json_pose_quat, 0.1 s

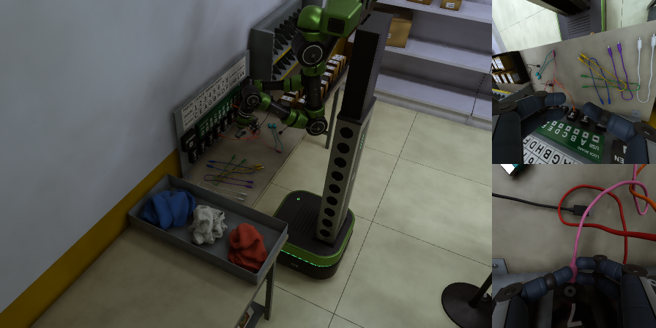R 526 -70 73, 11 17 -98, -16 98 15, 3, tips 0 -10 127, 12 11 131, -12 9 131. L 300 321 314, 10 -46 -88, 24 87 -43, 22, tips 0 20 129, 12 -19 130, -12 -19 131. Base. Camera -429 1687 1490, 35 -66 -67, -88 -48 1
{"right": {"position": [0.526, -0.070, 0.073], "rotation": [0.063, -0.074, 0.992, 0.080], "gripper": 0.003, "thumb": [0.000, -0.010, 0.127], "index": [0.012, 0.011, 0.131], "middle": [-0.012, 0.009, 0.131]}, "left": {"position": [0.300, 0.321, 0.314], "rotation": [0.078, 0.108, 0.964, -0.231], "gripper": 0.022, "thumb": [0.000, 0.020, 0.129], "index": [0.012, -0.019, 0.130], "middle": [-0.012, -0.019, 0.131]}, "base": [0.000, 0.000, 0.000]}

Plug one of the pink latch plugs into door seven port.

{"right": {"position": [0.529, -0.071, 0.073], "gripper": 0.000, "thumb": [0.000, -0.005, 0.125], "index": [0.012, 0.004, 0.127], "middle": [-0.012, 0.002, 0.127]}, "left": {"position": [0.300, 0.322, 0.314], "rotation": [0.077, 0.108, 0.964, -0.232], "thumb": [0.000, 0.020, 0.130]}}
